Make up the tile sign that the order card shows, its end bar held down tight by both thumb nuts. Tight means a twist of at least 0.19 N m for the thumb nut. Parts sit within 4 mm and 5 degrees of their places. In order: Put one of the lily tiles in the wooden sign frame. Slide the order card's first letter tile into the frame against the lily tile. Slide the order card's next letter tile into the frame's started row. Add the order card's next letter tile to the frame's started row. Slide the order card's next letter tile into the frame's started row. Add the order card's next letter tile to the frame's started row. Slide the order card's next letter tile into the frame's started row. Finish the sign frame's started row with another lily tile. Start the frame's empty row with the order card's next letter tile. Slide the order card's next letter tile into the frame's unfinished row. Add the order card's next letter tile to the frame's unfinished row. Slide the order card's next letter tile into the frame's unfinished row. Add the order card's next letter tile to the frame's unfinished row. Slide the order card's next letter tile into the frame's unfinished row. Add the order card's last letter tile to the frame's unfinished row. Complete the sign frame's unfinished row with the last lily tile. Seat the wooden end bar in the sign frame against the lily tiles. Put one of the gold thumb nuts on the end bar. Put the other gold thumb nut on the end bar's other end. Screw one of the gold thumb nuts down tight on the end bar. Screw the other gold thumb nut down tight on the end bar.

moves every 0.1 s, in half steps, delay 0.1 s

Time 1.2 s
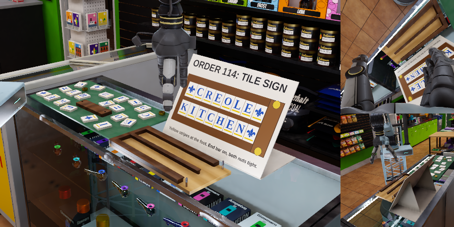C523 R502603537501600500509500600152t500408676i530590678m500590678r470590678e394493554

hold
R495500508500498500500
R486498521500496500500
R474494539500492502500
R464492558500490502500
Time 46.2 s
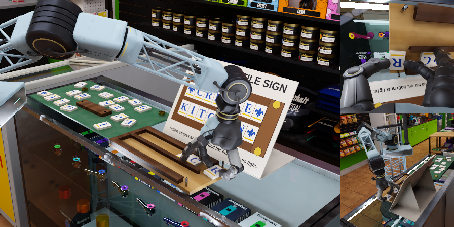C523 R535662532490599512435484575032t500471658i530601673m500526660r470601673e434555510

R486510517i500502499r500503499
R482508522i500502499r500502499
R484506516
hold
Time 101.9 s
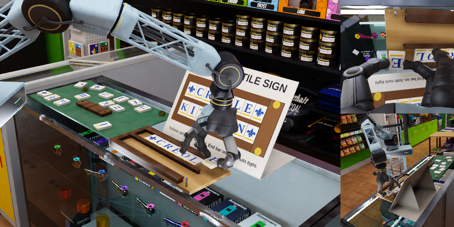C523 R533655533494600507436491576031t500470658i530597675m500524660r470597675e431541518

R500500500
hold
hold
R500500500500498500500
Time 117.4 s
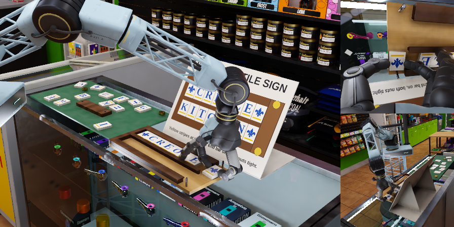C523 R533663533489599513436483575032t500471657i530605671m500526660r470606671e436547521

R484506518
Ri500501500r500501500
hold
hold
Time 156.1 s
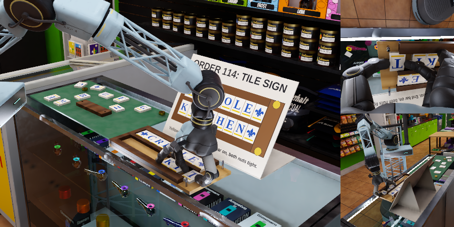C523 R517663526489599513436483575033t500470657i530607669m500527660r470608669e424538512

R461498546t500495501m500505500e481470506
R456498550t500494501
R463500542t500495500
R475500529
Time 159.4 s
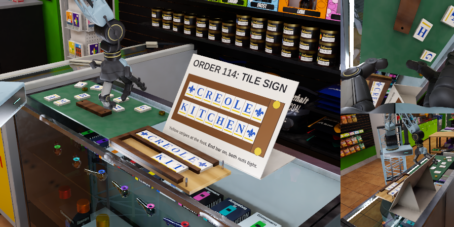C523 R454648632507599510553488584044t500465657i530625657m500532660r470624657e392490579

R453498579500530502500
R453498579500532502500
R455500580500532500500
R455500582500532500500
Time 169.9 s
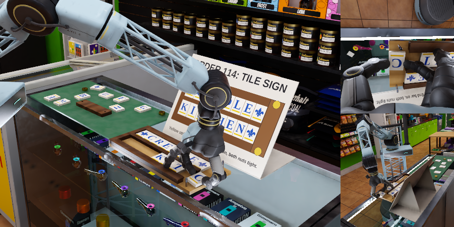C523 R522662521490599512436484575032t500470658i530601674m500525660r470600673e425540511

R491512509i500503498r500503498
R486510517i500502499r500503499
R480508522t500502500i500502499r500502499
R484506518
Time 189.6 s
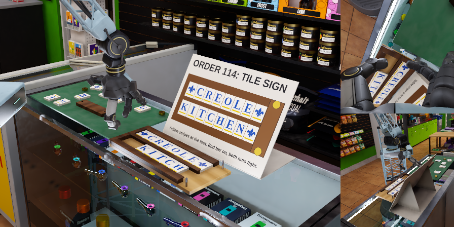C523 R460649592506599512538486591044t500465658i530623658m500533660r470622659e391496538

R431500577500546502500
R438500570500542502500
R443498566500540502500e477480562
R445498562500536500500e478484554
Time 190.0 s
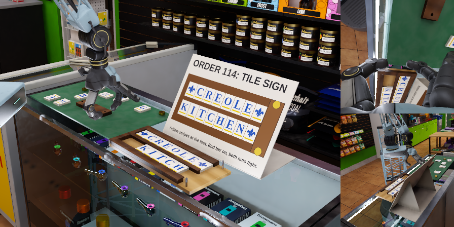C523 R446648608508599509566487574044t500465658i530623658m500533660r470622659e384488558

R445500558500536502500e478486554
R447500561500536502500e478490556
R449500563500536502500
R449500561500534500500
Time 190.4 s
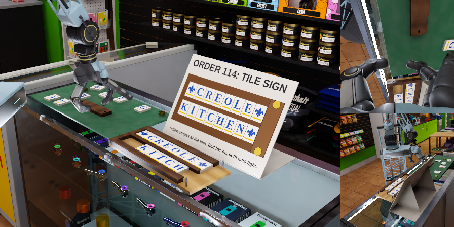C523 R435648621510599507583488555044t500465658i530623658m500533660r470622659e380485570

R447500559500534502500
R447500559500536502500
R447500561500536502500
R447500563500536500500
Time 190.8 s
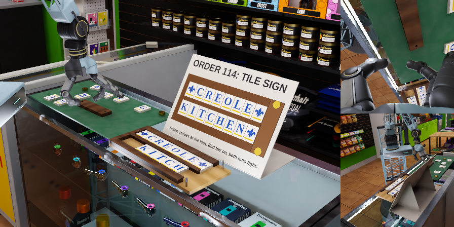C523 R425648633510599504594489532044t500465658i530623658m500533660r470622659e375484580

R447500565500538502500
R445500564500538502500
R443500566500540502500
R440500568500540500500
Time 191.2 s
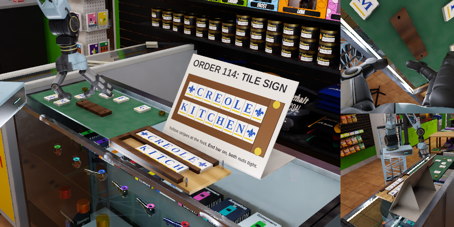C523 R414648646510599500599490507044t500465658i530623658m500533660r470622659e373484589

R438500574502544502500
R436500576502546502500
R433502579502546502500
R431506579502546502500
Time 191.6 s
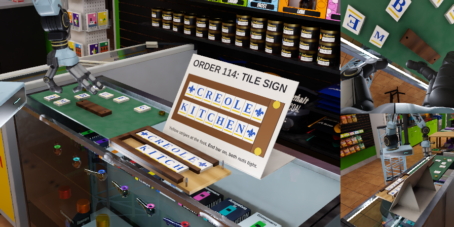C523 R401648661509600498596491475044t500465658i530623658m500533660r470622659e371485598

R431510581502546502500
R431516579502546502500
R434524575502546502500
R447530565502538500500e509526565
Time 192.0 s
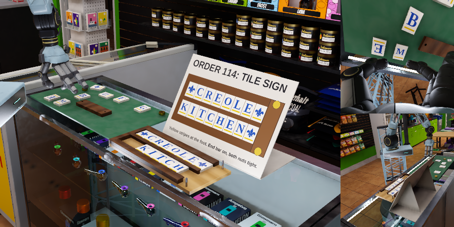C523 R387651677507600496583492445044t500465658i530623658m500533660r470622659e371488611

R458532550502530500500
R473528529502518502500
R484522516502510502500
R495512508
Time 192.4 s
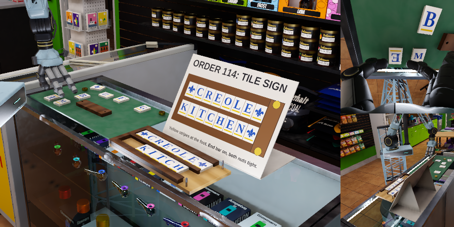C523 R379657686505600495572493431044t500465658i530623658m500533660r470622659e372492623

hold
hold
hold
hold
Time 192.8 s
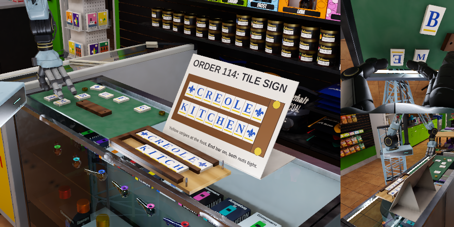C523 R379658687505600495571493430044t500465658i530623658m500533660r470622659e372493624

R498518498
R498532496
R498534496
R502522500
R500510498
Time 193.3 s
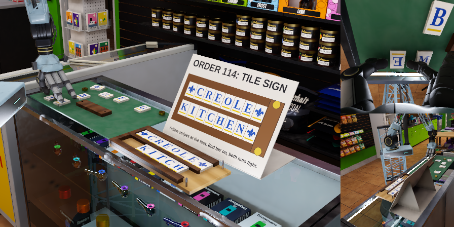C523 R379663686505600495571493430044t500465658i530623658m500533660r470622659e374495628

hold
hold
Rt500503500m500498500
Rt500506500m500495500
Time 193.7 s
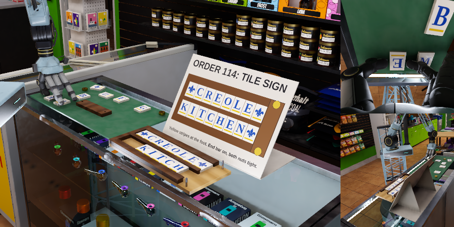C523 R379664686505600495571493430044t500465658i530623658m500533660r470622659e374496629

Rt500506500
Rt500505500m500495500
Rm500495500
R500500500t500503500m500495500
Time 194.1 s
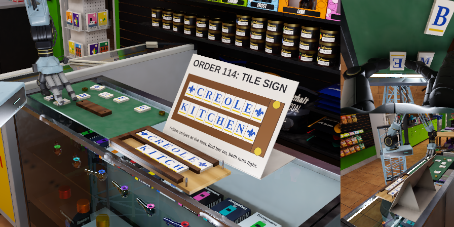C523 R379664686505600495571493430033t500471658i530623658m500528660r470622659e374496629

Rt500499499i500501499m500498499r500502498
Rt500500499i500498502m500497498r500499501
Ri500496504r500497503
Rt500502499i500495504m500496499r500496503
Ri500495504r500496503
Ri500496503r500496503
Ri500495503r500495504
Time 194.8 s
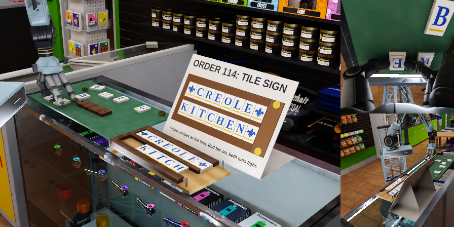C523 R379664686505600495571493430032t500471657i530618663m500526660r470617663e374496629

hold
R500492500t500503499i500494504m500495498r500496503
R500478500i500492505m500494498r500497502
R503464494i500492505r500497502
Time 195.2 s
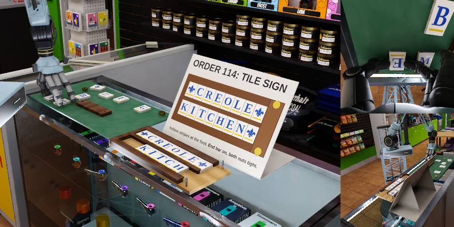C523 R379664686505600495571493430032t500471658i530612667m500526660r470613667e374496629

R510454485500496500500i500492505r500496503
R525452471500488500500t500504499i500492504r500495503
R539454454500478500500r500497502
R553464437498468500500i500496502r500499500
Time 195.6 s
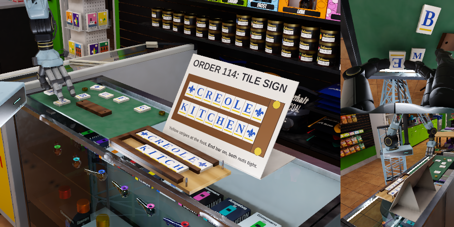C523 R381656684505600496574493433032t500471658i530602673m500526660r470608670e372491620

R562474426498462500500i500498501r500499501
R567482423498460500500
R569488421500460500500
R567492421500458500500r500502498
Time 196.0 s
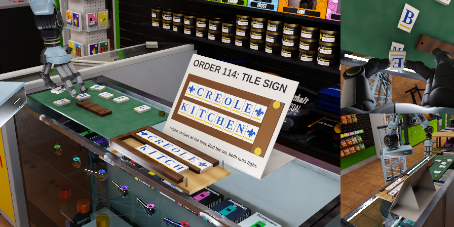C523 R393650670507600497588493453032t500471658i530598675m500526660r470607671e371486606

R567494421500458500500
R565498422498460500500
R566498425498460500500e515496451
R564500424498460500500
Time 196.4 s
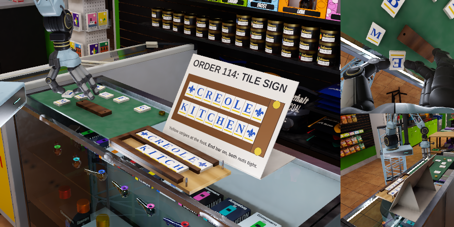C523 R406649654507600499598493480032t500471658i530598675m500526660r470604673e372484595

R564498424500460500500
R562500424500460498500
R560500430498462498500
R560500430498462500500
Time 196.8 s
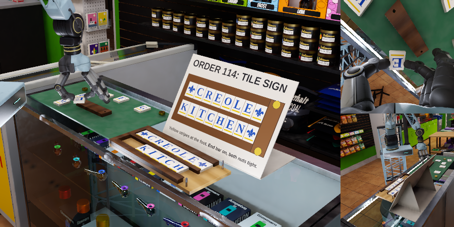C523 R421649637508600502599492511032t500471658i530598675m500526660r470603673e375484584

R562498430500464500500
R562498428500464500500
R562500428498462498500
R564500428498460498500
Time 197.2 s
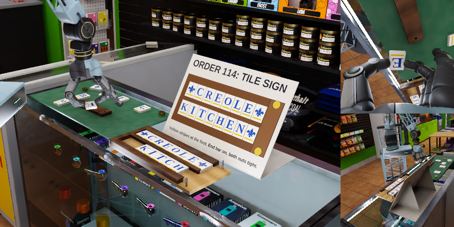C523 R432648625507600503594493533032t500471658i530598675m500526660r470603673e378485577

R564500426500460500500e529514437
R567498423500460500500e532518429
R571500419500458500500
R576500414500454498500
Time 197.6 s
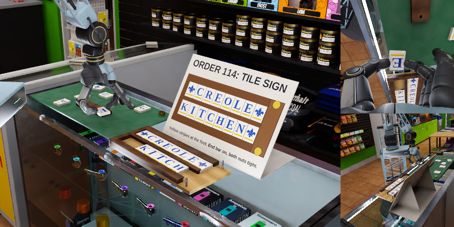C523 R444648610506600505581492558032t500471658i530598675m500526660r470603673e384487564

R576500412500452500500
R583500404500450500500
R589500399500446500500
R594500393500442498500
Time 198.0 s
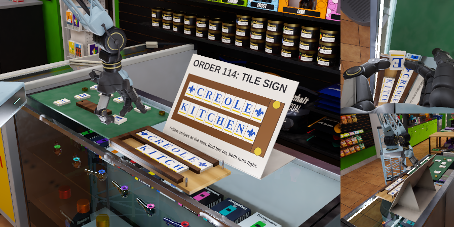C523 R460648592504600507557492582032t500471658i530598675m500526660r470603673e391493547

R596500392500442498500
R596500392500442498500e535568395
R596502392498442498500e535574399
R596502392498442498500e536578409
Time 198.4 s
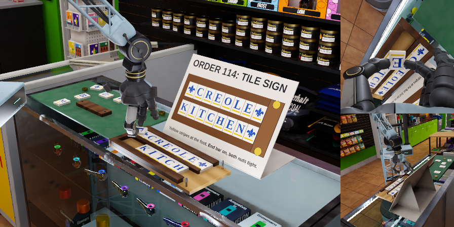C523 R479648570501600509520491598032t500471658i530598675m500526660r470603673e398505525

R598500394498442500500
R598500394500442500500
R596500394500442498500
R592502397500446498500
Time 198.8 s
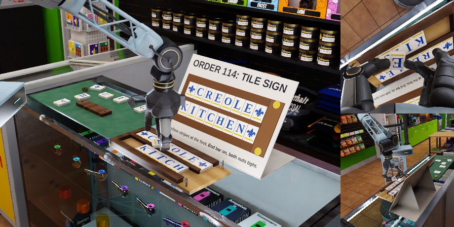C523 R499648548498600509479491597032t500471658i530598675m500526660r470603673e405522508

R584508411498450498500
R572518425498456498500
R557526442498466498500
R541530456498474500500
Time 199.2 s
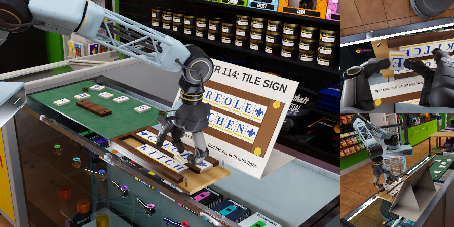C523 R515650528495600508446490584032t500471658i530598675m500526660r470603673e413538499

R527526475498484500500
R515520488498492498500
R506508497
Re500506496
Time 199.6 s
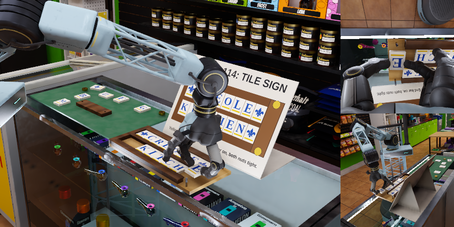C523 R521655521494600507436490576032t500471658i530598675m500526660r470603673e418546497

R500500502498500500500
R500500502
hold
hold
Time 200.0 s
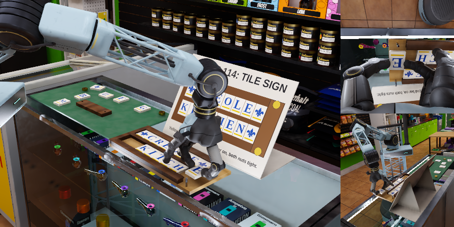C523 R521656521494600507435491576032t500471658i530598675m500526660r470603673e418547497

hold
R502520498506498505500
R504540498511498509500t500503499r500507496
R506546499i500502499m500495498r500508495
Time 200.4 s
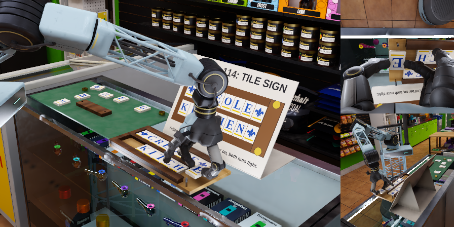C523 R521657522494600507435490575032t500471658i530598675m500526660r470603673e419548497

R502532502506500503500t500502499i500503498r500508495
R495514506i500503499r500506496
R491512507i500503499r500504497
R486510515i500502499
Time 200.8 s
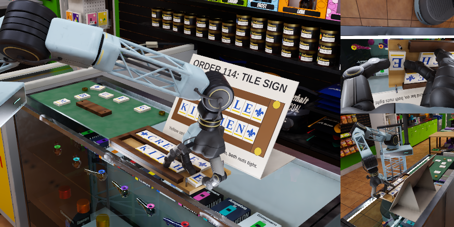C523 R522663522490599513435483574032t500471658i530603672m500526660r470610669e422555496

R480506522i500501500m500496498r500503498
R484504516
hold
R498504504498500500500i500499500r500503498
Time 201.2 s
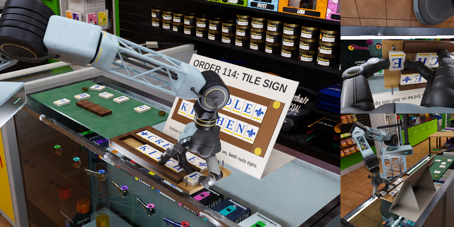C523 R519663524490599513435484574032t500470658i530608670m500526660r470612668e420553496

Ri500501499
hold
R498504504t500501500i500500501m500498499
R495502506502500500500t500500501i500499501m500500501r500499501
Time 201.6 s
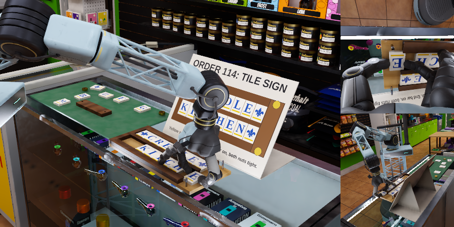C523 R519663525490599512435484574032t500470657i530609669m500526660r470615666e421553496

R491498511t500499500m500501500
R489496513502500502500t500499500i500501499
R482496522t500498500i500500499m500502500
R472498531t500498500i500499500m500502500
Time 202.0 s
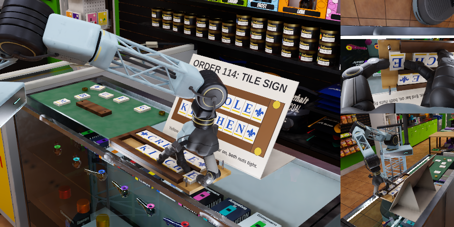C523 R518663526489599513435483574034t500469658i530608670m500526660r470613667e420552496

R461498542500502500500t500495501i500501500m500505500r500502499
R454500549t500495500i500509494m500505500r500507495e480474498
R459500548t500496501i500512491
R468500535t500498500i500510492r500507494
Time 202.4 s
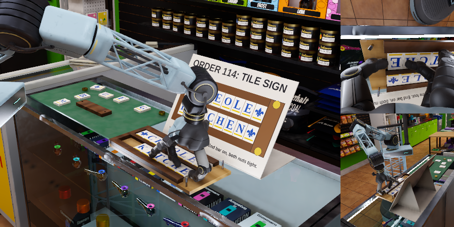C523 R511663534489599513436483575042t500465658i530612667m500531661r470615666e417547496

R482500520i500511491
R491502509r500505496
Rt500501500r500505496
Rr500505496
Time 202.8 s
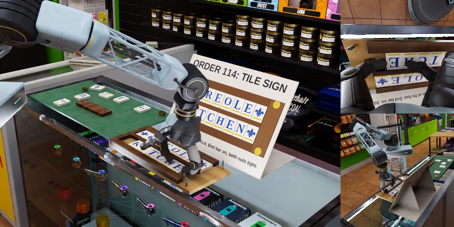C523 R507663539489599513436483575047t500462658i530623659m500532661r470618663e415544496

Rt500502500r500504496
R500498500r500503497
R500486502t500503500r500503497
R498472504r500505496
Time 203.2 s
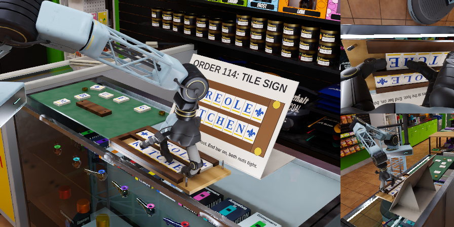C523 R507663539489599513436483575046t500463658i530624657m500532661r470621660e415544496

R495458512500498500500t500503500
R489452523500494500500r500503497
R481454544500488500500t500501500
R469458563500480500500
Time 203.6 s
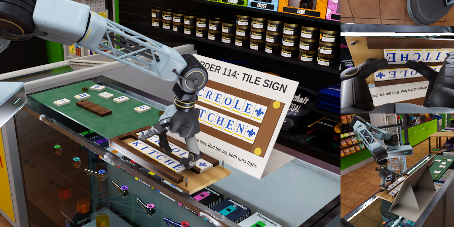C523 R506656541489599513435483574044t500465658i530624657m500532661r470625657e414540498

R459470586498474500500e496470522
R452478605498468498500
R445490619498464498500
R440496624500460500500
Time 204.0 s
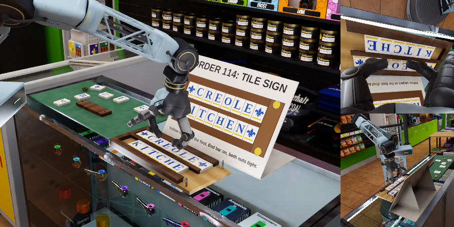C523 R498649557488599510423484562043t500465658i530624657m500532661r470625657e412533503

R438500630500458500500
R440500628500458500500e526490543
R440498628500460498500e529492547
R440498628500460498500e533496550
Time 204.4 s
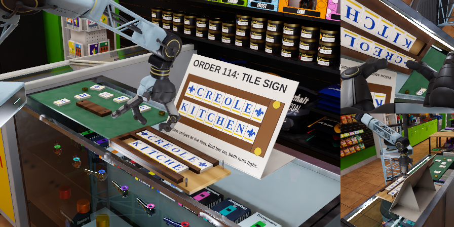C523 R486649583487599505408486537043t500465658i530624657m500532661r470625657e416529512

R440500628500460498500
R438500630500460498500
R438500630502458498500
R440498630502458498500
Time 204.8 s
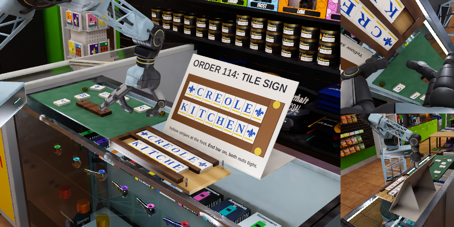C523 R474649609488599501401488510043t500465658i530624657m500532661r470625657e423527524

R440500628500460500500e544512575
R440500628500460498500e546514581
R438500630502460498500e543516587
R438498628502460498500e538514593
